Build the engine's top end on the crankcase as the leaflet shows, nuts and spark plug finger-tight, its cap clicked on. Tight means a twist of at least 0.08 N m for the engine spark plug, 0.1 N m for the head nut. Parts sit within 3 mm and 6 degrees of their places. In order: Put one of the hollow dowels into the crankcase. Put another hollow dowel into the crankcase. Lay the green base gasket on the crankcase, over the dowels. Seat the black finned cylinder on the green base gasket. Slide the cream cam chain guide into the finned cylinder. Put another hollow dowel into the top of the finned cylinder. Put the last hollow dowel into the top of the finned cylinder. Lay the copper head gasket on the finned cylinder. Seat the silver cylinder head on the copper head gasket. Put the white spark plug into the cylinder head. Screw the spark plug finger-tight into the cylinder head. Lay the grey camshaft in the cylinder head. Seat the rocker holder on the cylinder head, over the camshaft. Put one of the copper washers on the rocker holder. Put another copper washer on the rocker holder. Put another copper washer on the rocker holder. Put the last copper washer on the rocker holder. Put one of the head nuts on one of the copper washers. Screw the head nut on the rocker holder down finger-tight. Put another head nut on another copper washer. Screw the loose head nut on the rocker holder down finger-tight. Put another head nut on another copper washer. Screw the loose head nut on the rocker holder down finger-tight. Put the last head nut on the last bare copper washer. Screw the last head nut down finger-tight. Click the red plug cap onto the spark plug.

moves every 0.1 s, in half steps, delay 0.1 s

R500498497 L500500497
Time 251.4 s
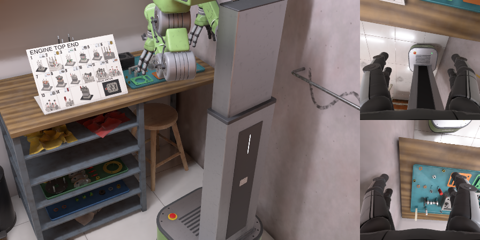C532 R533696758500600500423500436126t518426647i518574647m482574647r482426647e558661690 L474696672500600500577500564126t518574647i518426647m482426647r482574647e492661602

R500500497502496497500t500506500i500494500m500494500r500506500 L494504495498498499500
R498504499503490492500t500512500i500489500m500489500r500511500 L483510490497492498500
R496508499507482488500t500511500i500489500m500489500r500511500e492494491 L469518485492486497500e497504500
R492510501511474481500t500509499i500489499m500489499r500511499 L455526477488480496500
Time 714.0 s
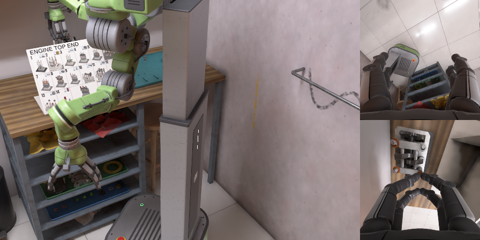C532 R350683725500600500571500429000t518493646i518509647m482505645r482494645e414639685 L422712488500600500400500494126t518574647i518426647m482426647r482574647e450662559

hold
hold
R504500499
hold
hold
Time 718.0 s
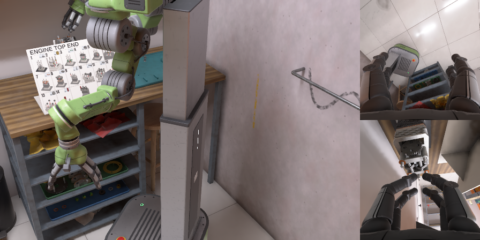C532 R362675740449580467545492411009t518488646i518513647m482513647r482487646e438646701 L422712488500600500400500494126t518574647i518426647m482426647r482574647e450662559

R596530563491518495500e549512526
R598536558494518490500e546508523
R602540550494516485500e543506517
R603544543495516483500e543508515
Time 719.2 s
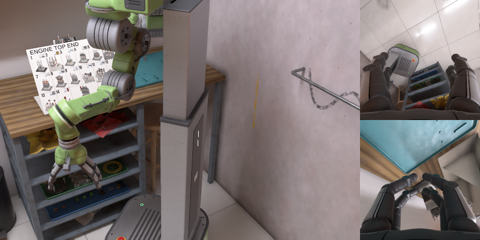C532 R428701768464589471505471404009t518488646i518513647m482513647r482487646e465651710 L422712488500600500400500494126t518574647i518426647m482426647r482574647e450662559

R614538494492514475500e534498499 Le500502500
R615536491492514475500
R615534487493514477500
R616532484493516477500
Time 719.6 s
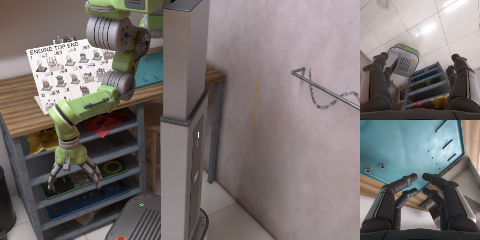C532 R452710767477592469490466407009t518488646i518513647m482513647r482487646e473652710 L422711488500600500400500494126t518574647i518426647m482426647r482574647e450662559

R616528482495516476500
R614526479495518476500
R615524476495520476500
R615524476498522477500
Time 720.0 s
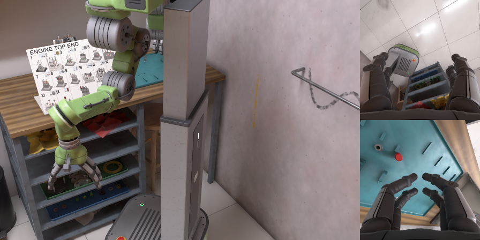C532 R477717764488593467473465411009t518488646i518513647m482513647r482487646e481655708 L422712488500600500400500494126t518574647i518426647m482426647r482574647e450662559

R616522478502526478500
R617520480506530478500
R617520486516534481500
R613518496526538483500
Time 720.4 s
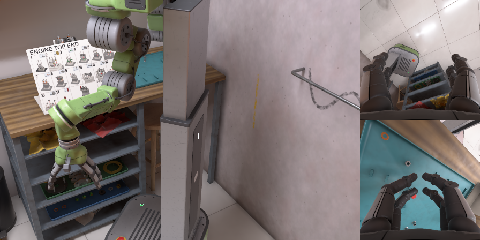C532 R502722759496595469451471418009t518488646i518513647m482513647r482487646e490660704 L422712488500600500400500494126t518574647i518426647m482426647r482574647e450662559

R598514509532538488500e533528463 Le500502500
R579512520535532491500
R553518524532522494500
R529528519524514495500
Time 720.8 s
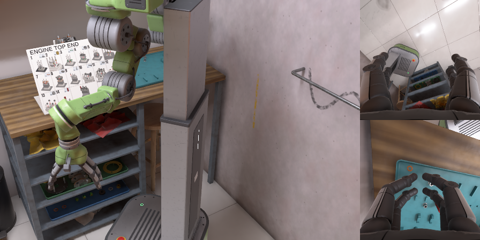C532 R524726762499599489429491430009t518488646i518513647m482513647r482487646e497666696 L422712488500600500400500494126t518574647i518426647m482426647r482574647e450662559

R511532511512508497500
R500530506506502500500
R497522503
R497514499
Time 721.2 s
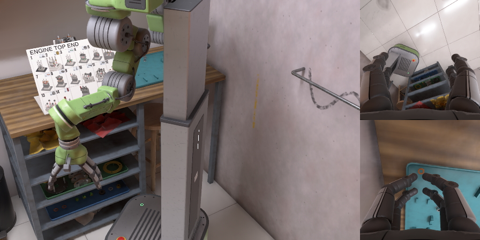C532 R528732765500600499424499435009t518488646i518513647m482513647r482487646e498669694 L422712488500600500400500494126t518574647i518426647m482426647r482574647e450662559

R497506499
hold
hold
hold
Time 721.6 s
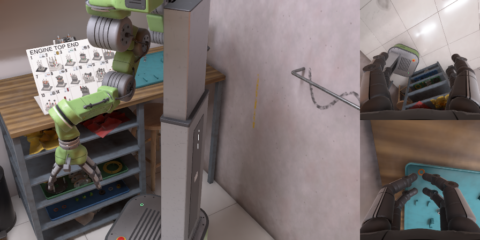C532 R527735765500600500424500435009t518488646i518513647m482513647r482487646e498670694 L422712488500600500400500494126t518574647i518426647m482426647r482574647e449662559

R499498498
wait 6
R497498499
hold
hold
hold
R499498496500496500500t500501499i500498499m500497499r500502499
R498500494500492500500t500505498i500492497m500492497r500507497
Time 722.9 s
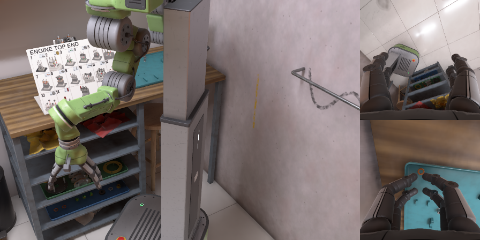C532 R527735765500600500424500435009t518488646i518513647m482513647r482487646e498670694 L422712488500600500400500494126t518574647i518426647m482426647r482574647e449662559

R497502493500486500500t500501500i500498500m500498500r500502500
R497504493500480500500t500503499i500495498m500495498r500505498
R497504493500480500500t500498502i500503502m500503502r500497502
R495504493500480500500t500498501i500503501m500503501r500498501
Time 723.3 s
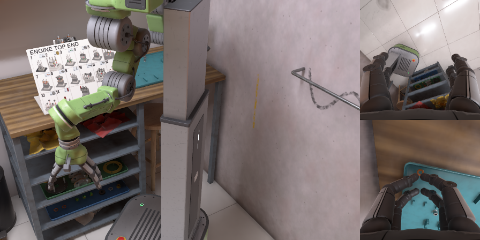C532 R527735764500600500431500428002t518490646i518509645m482508645r482491645e497671693 L422712488500600500400500494126t518574647i518426647m482426647r482574647e449662559

R495506493500486500500
R498510494500492500500
R499510496
R499508498
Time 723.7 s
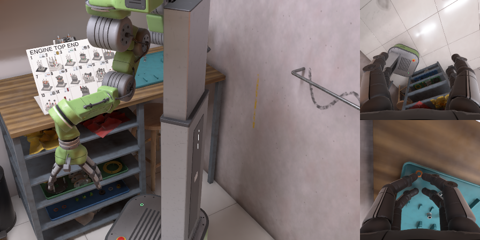C532 R526737763500600500439500421007t518488647i518511646m482511646r482489646e497672692 L422712488500600500400500494126t518574647i518426647m482426647r482574647e450662559

R500504500
hold
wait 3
Rt500504500i500496500m500496500r500504500
hold
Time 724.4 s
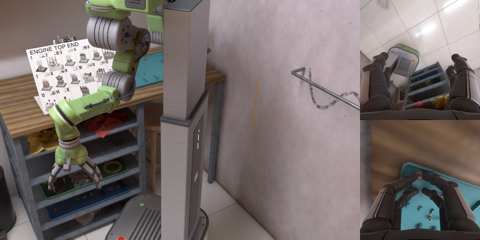C532 R526738763500600500439500421007t518489646i518511646m482511646r482489646e497672692 L422712488500600500400500494126t518574647i518426647m482426647r482574647e450662559

Rt500505500i500496500m500495500
Rt500505500i500501500m500495500r500504500
R499496498t500502499i500496499m500497499r500502499
R499490498t500505497i500491496m500493496r500507496
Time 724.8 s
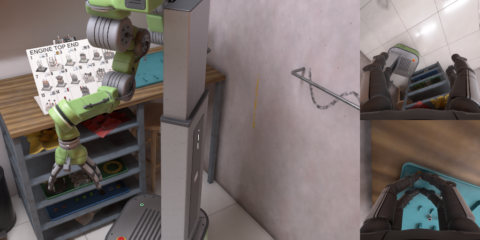C532 R526738763500600500439500421001t518493647i518510647m482507647r482493647e497672692 L422712488500600500400500494126t518574647i518426647m482426647r482574647e450662559

R499482498t500507496i500485494m500489494r500512494
R500474500i500486493m500489494
R499478498
Rt500509496
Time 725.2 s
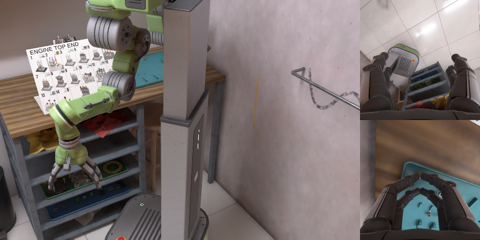C532 R526734763500600500439500421001t519492647i518509647m482506645r482494645e497672692 L422712488500600500400500494126t518574647i518426647m482426647r482574647e450662559

hold
hold
R487494505500498500500
R472490511500494500500
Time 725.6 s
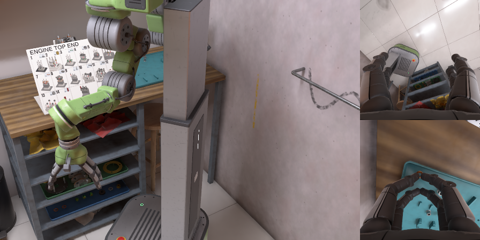C532 R526734763500600500439500421001t519492647i518509647m482505645r482494645e497672692 L422712488500600500400500494126t518574647i518426647m482426647r482574647e450662559

R455484518501490502500
R440482523501488504500
R421476529501486504500
R405470531501482504500
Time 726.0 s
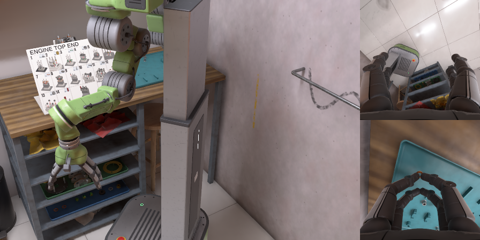C532 R515731767498600500445499416001t519492647i518509647m482505645r482494645e494671693 L422712488500600500400500494126t518574647i518426647m482426647r482574647e449662559

R393466529502480506500
R387466525500478506500
R383466520500478506500
R382464517500478506500
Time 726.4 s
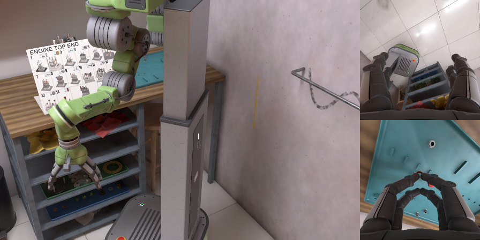C532 R492724774495600500459498409001t519492647i518509647m482505645r482494645e486668697 L422712488500600500400500494126t518574647i518426647m482426647r482574647e450662559

R383464509500478506500
R383462503500478506500
R385462496500478506500
R384460490500478506500
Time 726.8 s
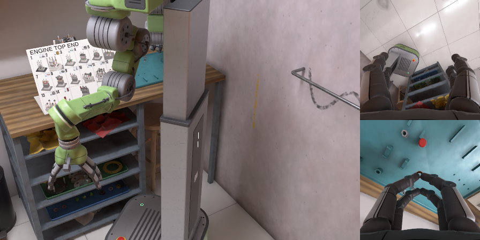C532 R467717776492600500474498403001t519492647i518509647m482505645r482494645e477664699 L422712488500600500400500494126t518574647i518426647m482426647r482574647e450662559

R384460483500476506500
R384462479500476506500
R386462474500476506500
R388460467500476506500
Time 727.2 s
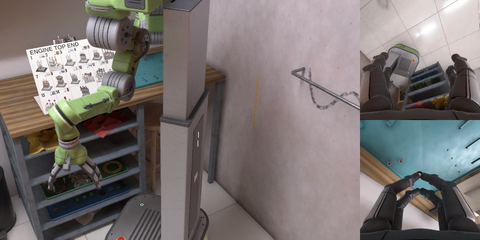C532 R442709772488599499491498400001t519492647i518509647m482505645r482494645e467661699 L422712488500600500400500494126t518574647i518426647m482426647r482574647e450662559

R390460460500476506500
R392462455500476506500
R396462449500476506500
R399460445500476504500
